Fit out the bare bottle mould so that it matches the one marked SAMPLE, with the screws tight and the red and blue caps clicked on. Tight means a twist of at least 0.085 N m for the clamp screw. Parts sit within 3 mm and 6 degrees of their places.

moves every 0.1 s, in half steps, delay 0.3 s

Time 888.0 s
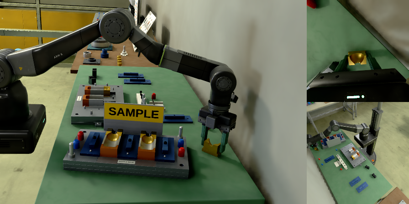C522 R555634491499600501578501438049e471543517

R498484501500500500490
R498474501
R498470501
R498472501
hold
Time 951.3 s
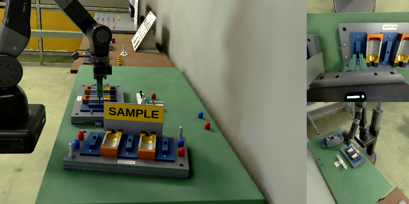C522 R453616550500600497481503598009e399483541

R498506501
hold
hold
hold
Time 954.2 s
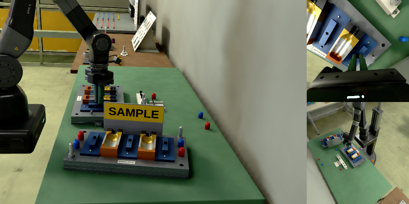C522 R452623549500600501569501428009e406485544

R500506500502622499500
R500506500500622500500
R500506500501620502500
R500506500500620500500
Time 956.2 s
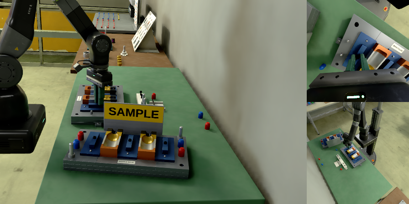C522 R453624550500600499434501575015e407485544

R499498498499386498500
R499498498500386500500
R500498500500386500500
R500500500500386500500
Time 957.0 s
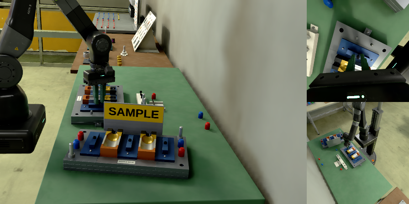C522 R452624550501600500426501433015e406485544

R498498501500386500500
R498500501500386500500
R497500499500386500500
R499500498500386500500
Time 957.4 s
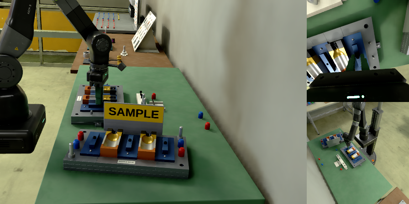C522 R452623550500600501501501400015e406485544

R499498498500386500500
R499498498500386500500
R500498500500386500500
R500500500500386500500
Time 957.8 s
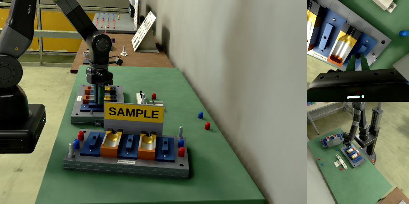C522 R452623549499600501576501435015e406485544

R500500500500386500500
R499500498500386500500
R499500498500386500500
R500500500502386499500
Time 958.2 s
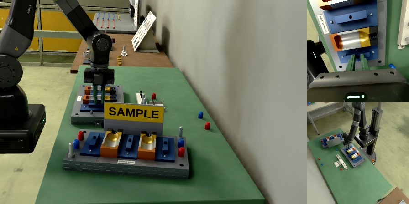C522 R453623549499600500599501513015e406485544

R498498501502386499500
R497498499500394500500
R499500498500432500500
R500500500
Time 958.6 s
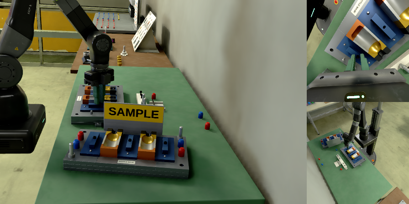C522 R453623550499600499556501583015e406485544

hold
hold
R499500498500500500484
hold
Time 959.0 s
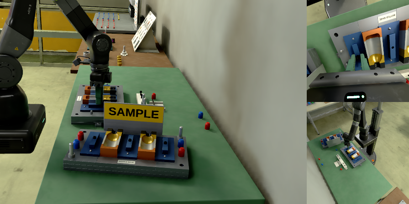C522 R453623550499600499508501600015e406485544

hold
hold
hold
hold
R500498500499508498500
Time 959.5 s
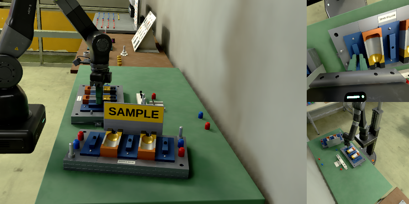C522 R453623550499600499508501600009e406485544

R500498500499546498500
R500498500500588500500
R498498501500610500500
R498500501500614500500
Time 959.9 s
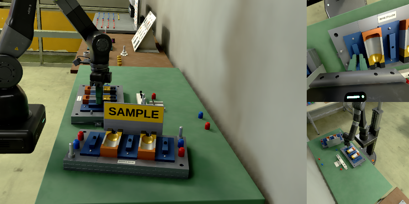C522 R453623550499600499510501599008e406485544

R498500501500614500500
R498500501500614500500
R498500501500614500500
R497500499500614500500
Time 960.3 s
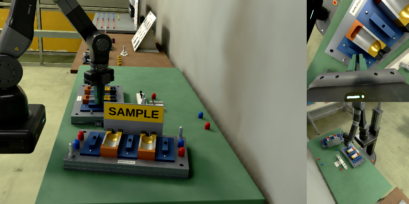C522 R453623550499600499574501567008e406485544

R498500501502614499500
R498500501500614500500
R498500501500616500500
R498500501500616500500
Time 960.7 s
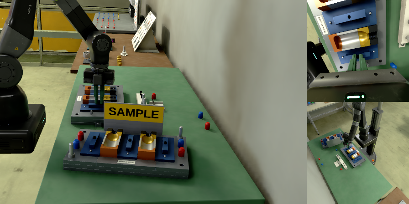C522 R453623549499600500599501489008e406485544

R500500500500614500500
R500500500500614500500
R500500500500614500500
R500500500500614500500
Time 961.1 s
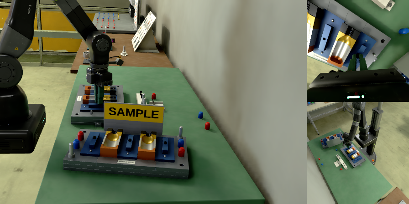C522 R452623549500600501557501418008e406485544

R502500499500614500500
R502500499500614500500
R500500500499614498500
R500500500499614498500
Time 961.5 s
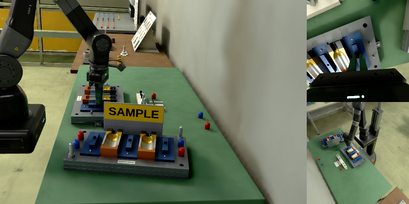C522 R452624550500600501476501403008e406485544

R500500500500614500500
R500500500500614500500
R500500500500614500500
R500500500500614500500
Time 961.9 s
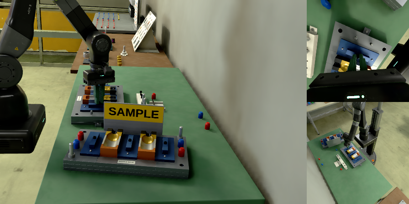C522 R452624550501600500407501463008e406485544

R499500498500614500500
R499500498499606498515
R499500498499568498507
R499500498500526500500
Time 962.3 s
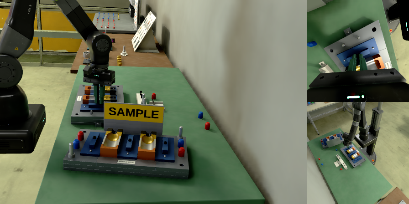C522 R453624551500600499407500536008e406485544

hold
hold
hold
R497498499500492500500
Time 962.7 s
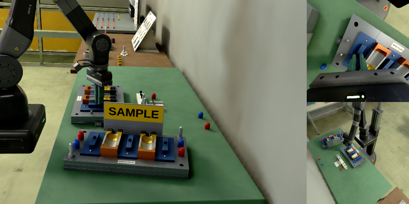C522 R453624550500600499437501577021e406485544

R497498499500452500500
R498498501500410500500
R500500500502390499500
R500500500502386499500
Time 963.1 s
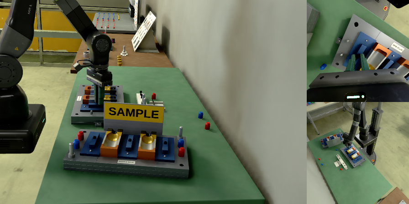C522 R453624550500600499435501576015e406485544

R499500498500386500500
R499498498500386500500
R500498500500386500500
R500500500500386500500
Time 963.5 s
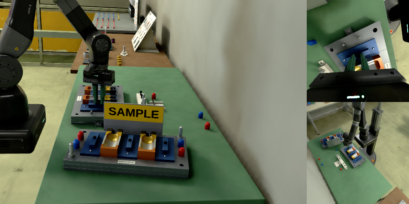C522 R452624551501600500401501512015e406485544

R499500498500386500500
R499498498500386500500
R499498498500386500500
R499500498500386500500
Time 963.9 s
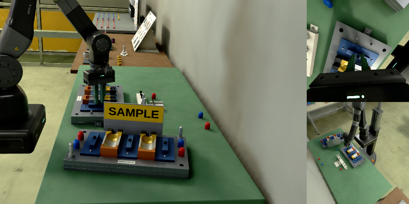C522 R452624550501600501425501434015e406485544

R499500498500386500500
R500500500500386500500
R498500501500386500500
R498500501500386500500
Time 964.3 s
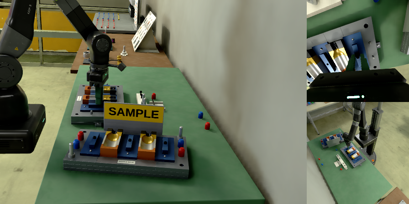C522 R452624550500600501500501400015e406485544

R499498498500386500500
R499498498500388500500
R499500498500388500500
R497500499500386500500
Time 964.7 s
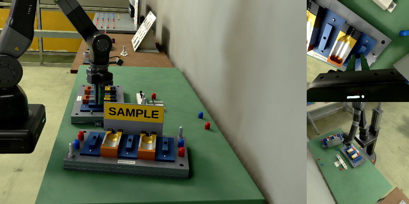C522 R453624549499600501582501442015e407485544

R499500498502386499500
R500498500502386499500
R500498500500386500500
R500500500500386500500
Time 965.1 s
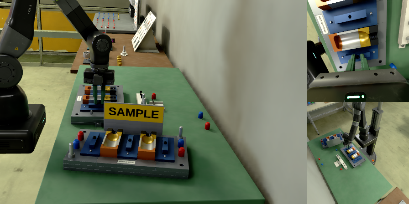C522 R453624549499600500599501512015e407485544

R499500498500386500500
R499500498500394500500
R497500499500432500500
hold
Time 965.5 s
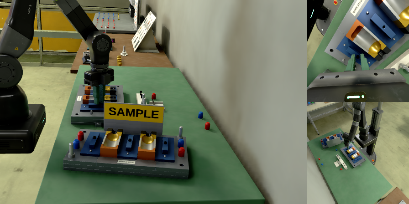C522 R453624550499600499557501582015e406485544

hold
R500498500
R500498500502500499484
hold
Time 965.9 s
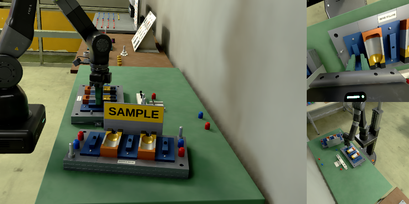C522 R453624550499600499509501600015e407485544

hold
hold
hold
hold
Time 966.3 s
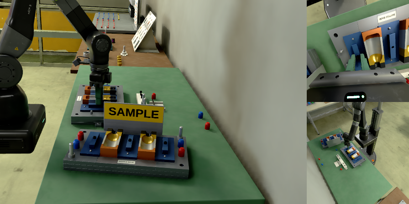C522 R453624550499600500509501600015e406485544

R499500498500508500500
R499500498500548500500
R499500498500590500500
R499500498500608500500
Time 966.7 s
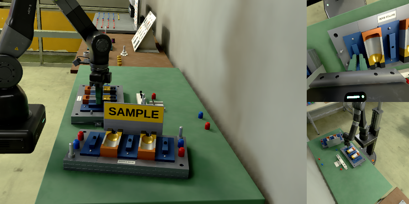C522 R453624550499600500510501600008e406485544

R499500498500612500500
R499500498498614501500
R500500500498614501500
R500500500500614500500
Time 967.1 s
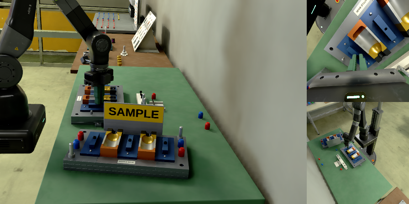C522 R453624550499600500568500574008e406485544

R500500500500614500500
R500500500500614500500
R500498500500614500500
R500498500500614500500
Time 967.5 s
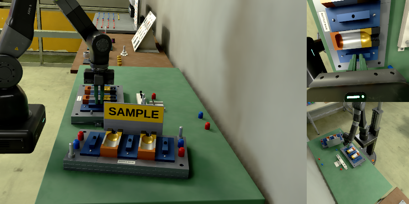C522 R453624549499600500599501487008e407485544

R500498500500614500500
R500498500500614500500
R500498500500614500500
R500500500500614500500
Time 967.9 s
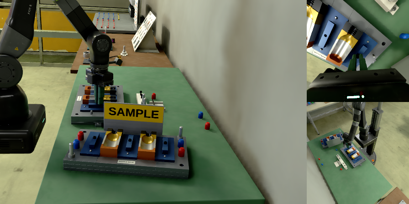C522 R452624549499600501565501424008e407485544

R500500500499614498500
R500500500499612498500
R500500500500612500500
R500500500502614499500
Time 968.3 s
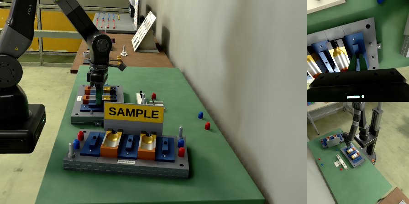C522 R452624550500600501486501401008e407485544

R500500500500614500500
R500500500500614500500
R499500498500614500500
R499500498500614500500
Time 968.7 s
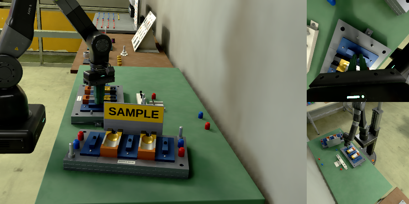C522 R452624550501600500417501445008e407485544

R500500500499614498500
R500500500499614498500
R500500500500606500514
R500500500502566499508
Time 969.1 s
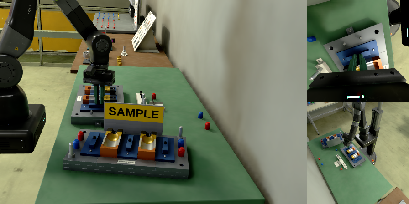C522 R452624551500600500403500526008e407485544

R500500500500524500500
R500500500500504500500
hold
hold
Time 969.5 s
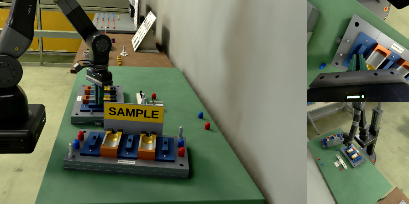C522 R453624550500600499436501576008e407485544

R499498498500492500500
R499498498500454500500
R499500498500410500500
R499500498500390500500
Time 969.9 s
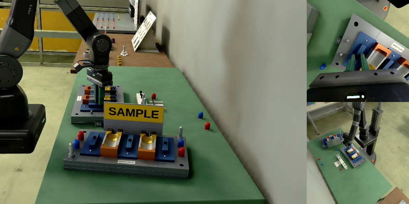C522 R453624551500600499434501575016e407485544

R498500501502386499500
R498498501502386499500
R499498498500386500500
R499498498500386500500
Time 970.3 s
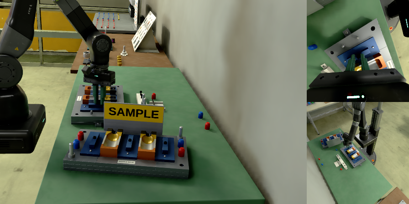C522 R453624550501600499402501522016e407485544

R499500498500386500500
R499500498500388500500
R500500500500388500500
R500498500500386500500
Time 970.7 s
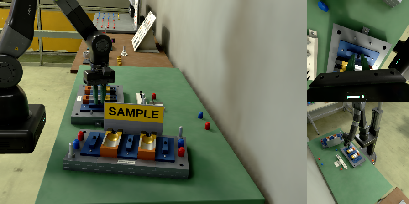C522 R452624550501600501419501442016e407485544

R498498501500386500500
R497500499500386500500
R499500498500386500500
R499500498500386500500
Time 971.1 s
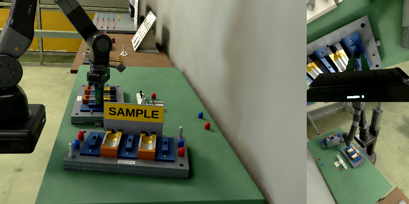C522 R452624550500600501489501401016e407485544

R500498500500386500500
R498498501500386500500
R499500498500386500500
R499500498500386500500
